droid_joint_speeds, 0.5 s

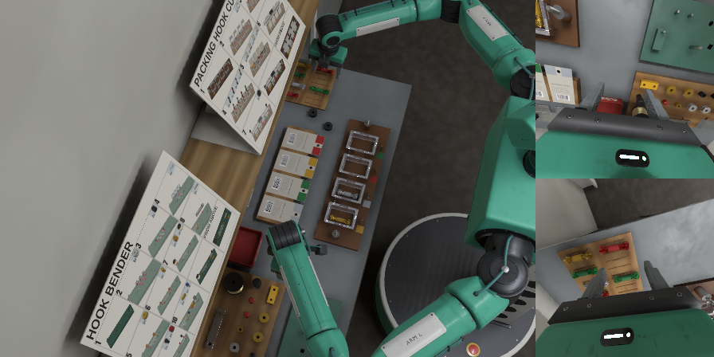R joints 69 53 -76 86 78 -85 -55, 638 -384 55, 0 0 -100, -100 7 0, 69. L joints 84 54 -91 107 -95 85 -127, 561 281 119, 0 0 -100, -1 100 0, 74. Torso joints 598. Base. Camera 387 742 1755, 17 -38 -91, -95 -31 -4

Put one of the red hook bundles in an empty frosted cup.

[-0.03, -0.01, 0.01, -0.19, 0.00, 0.06, -0.18, 0.37, 0.00, 0.00, 0.00, 0.00, 0.00, 0.00, 0.00, 0.33, 0.000, 0.000, 0.000, 0.000]
